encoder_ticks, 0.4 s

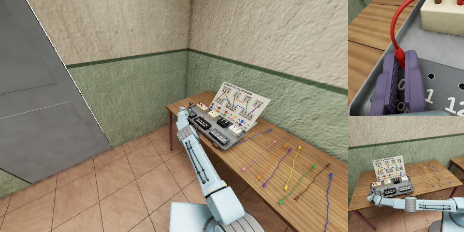R joints -23 86 -34 37 110 -32 133, 916 90 85, 89 -40 -22, -41 -91 -1, 9. Torso joints 582. Base. Camera 23 190 739, 76 5 -64, 6 -100 0
1788,3032,1666,2470,3298,1690,3565,9,582,0,0,2048

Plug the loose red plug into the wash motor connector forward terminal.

1795,3047,1675,2452,3304,1686,3557,0,582,0,0,2048
